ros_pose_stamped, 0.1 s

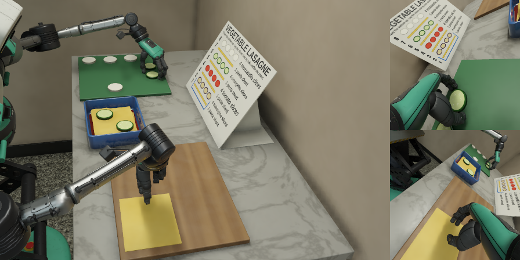R 463 -338 67, -2 -17 -99, 8 98 -17, 27, tips 15 25 125, 24 68 125, 6 68 125, -10 41 66, -21 39 60. L 639 372 27, 0 0 -100, -71 70 0, 63, tips 15 -8 124, 24 -86 126, 6 -86 125, -10 -40 66, -22 -39 59. Base. Camera 317 -1045 771, 28 77 -57, 95 -30 6
right_pose: {position: {x: 0.4625, y: -0.3380, z: 0.0675}, orientation: {x: -0.042, y: -0.995, z: 0.086, w: 0.004}}
right_gripper: {position: 0.0275}
right_thumb: {thumb_x: 0.0151, thumb_y: 0.0255, thumb_z: 0.1246}
right_index: {index_x: 0.0236, index_y: 0.0679, index_z: 0.1254}
right_middle: {middle_x: 0.0063, middle_y: 0.0680, middle_z: 0.1254}
right_ring: {ring_x: -0.0099, ring_y: 0.0407, ring_z: 0.0657}
right_little: {little_x: -0.0213, little_y: 0.0394, little_z: 0.0597}
left_pose: {position: {x: 0.6391, y: 0.3716, z: 0.0270}, orientation: {x: 0.386, y: -0.923, z: 0.000, w: 0.001}}
left_gripper: {position: 0.0627}
left_thumb: {thumb_x: 0.0148, thumb_y: -0.0081, thumb_z: 0.1241}
left_index: {index_x: 0.0240, index_y: -0.0859, index_z: 0.1256}
left_middle: {middle_x: 0.0062, middle_y: -0.0858, middle_z: 0.1252}
left_ring: {ring_x: -0.0098, ring_y: -0.0401, ring_z: 0.0659}
left_little: {little_x: -0.0216, little_y: -0.0392, little_z: 0.0591}
base: {forward: 0.0000, left: 0.0000, turn_left: 0.000}

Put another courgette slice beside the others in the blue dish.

right_pose: {position: {x: 0.4626, y: -0.3379, z: 0.0675}, orientation: {x: -0.042, y: -0.995, z: 0.086, w: 0.004}}
right_gripper: {position: 0.0270}
right_thumb: {thumb_x: 0.0153, thumb_y: 0.0256, thumb_z: 0.1247}
right_index: {index_x: 0.0241, index_y: 0.0677, index_z: 0.1254}
right_middle: {middle_x: 0.0060, middle_y: 0.0677, middle_z: 0.1254}
right_ring: {ring_x: -0.0099, ring_y: 0.0407, ring_z: 0.0655}
right_little: {little_x: -0.0211, little_y: 0.0394, little_z: 0.0593}
left_pose: {position: {x: 0.6392, y: 0.3715, z: 0.0270}, orientation: {x: 0.386, y: -0.923, z: 0.000, w: 0.001}}
left_gripper: {position: 0.0536}
left_thumb: {thumb_x: 0.0148, thumb_y: -0.0141, thumb_z: 0.1241}
left_index: {index_x: 0.0240, index_y: -0.0819, index_z: 0.1256}
left_middle: {middle_x: 0.0062, middle_y: -0.0808, middle_z: 0.1252}
left_ring: {ring_x: -0.0099, ring_y: -0.0402, ring_z: 0.0658}
left_little: {little_x: -0.0213, little_y: -0.0392, little_z: 0.0589}
base: {forward: 0.0001, left: 0.0000, turn_left: 0.000}
